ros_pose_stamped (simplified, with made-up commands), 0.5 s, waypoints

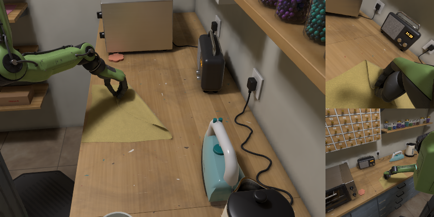R 349 -351 20, 1 3 -100, 85 -53 -1, 0, tips 15 41 123, 21 55 125, 4 56 125, -12 52 122. Camera -327 -1134 692, 63 51 -59, 63 -78 0
pose: {position: {x: 0.3486, y: -0.3508, z: 0.0202}, orientation: {x: -0.874, y: -0.486, z: -0.009, w: 0.010}}
gripper: {position: 0.0000}
thumb: {thumb_x: 0.0153, thumb_y: 0.0410, thumb_z: 0.1230}
index: {index_x: 0.0213, index_y: 0.0555, index_z: 0.1246}
middle: {middle_x: 0.0042, middle_y: 0.0564, middle_z: 0.1251}
ring: {ring_x: -0.0122, ring_y: 0.0524, ring_z: 0.1217}

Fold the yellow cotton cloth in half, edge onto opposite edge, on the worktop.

pose: {position: {x: 0.3391, y: -0.3489, z: 0.0224}, orientation: {x: -0.871, y: -0.491, z: -0.001, w: 0.010}}
gripper: {position: 0.0374}
thumb: {thumb_x: 0.0153, thumb_y: 0.0182, thumb_z: 0.1242}
index: {index_x: 0.0213, index_y: 0.0743, index_z: 0.1248}
middle: {middle_x: 0.0042, middle_y: 0.0752, middle_z: 0.1251}
ring: {ring_x: -0.0125, ring_y: 0.0758, ring_z: 0.1220}
